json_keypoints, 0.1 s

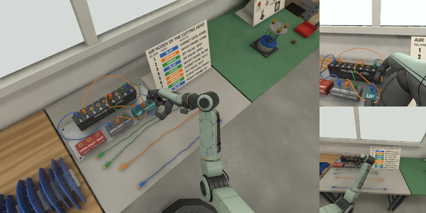R 709 -43 172, 9 60 -79, 99 3 13, 31, tips 22 22 130, 21 91 132, 8 52 90, -14 48 80. Base. Camera 384 187 948, 36 -30 -88, -52 -85 7
{"arm": {"points": [698.5, -115.5, 266.8, 683.5, -43.8, 168.4, 734.3, -42.3, 175.1], "thumb": [21.7, 21.5, 130.4], "index": [21.4, 91.4, 132.3], "middle": [8.0, 52.4, 89.8], "ring": [-13.5, 48.4, 79.8]}, "base": [0.0, 0.0, 0.000]}

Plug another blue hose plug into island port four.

{"arm": {"points": [656.9, -91.6, 257.1, 637.9, -23.6, 156.7, 689.0, -21.4, 161.6], "thumb": [20.9, 20.6, 130.9], "index": [21.2, 92.3, 132.1], "middle": [8.0, 52.7, 89.1], "ring": [-13.5, 48.8, 80.3]}}
